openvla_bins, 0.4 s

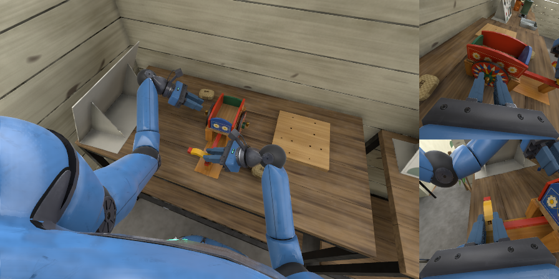R -2 56 670, -81 2 59, 36 -77 53, 19. L -43 -147 792, 86 36 36, -11 82 -56, 24. Base. Head 21 55. Camera 691, 0 -57 -82

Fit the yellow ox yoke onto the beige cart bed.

127 131 127 127 128 128 0 128 128 128 128 128 128 66 128 128 128 128 128
